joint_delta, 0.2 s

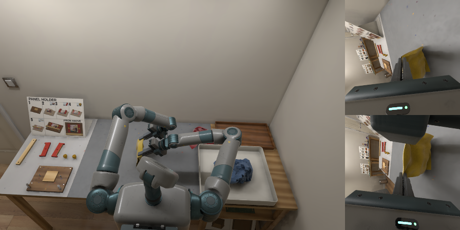R joints 92 26 -102 120 -102 25 -81, 481 144 156, -1 82 -58, 1 -58 -82, 3. L joints 113 -2 -134 86 -74 99 72, 612 156 152, 0 77 -64, 0 -64 -77, 4. Torso joints 655. Base. Camera -355 -85 1349, 71 2 -70, 5 -100 2

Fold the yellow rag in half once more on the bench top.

R553469492490559564502498 L511524515520500478502496 B500500500
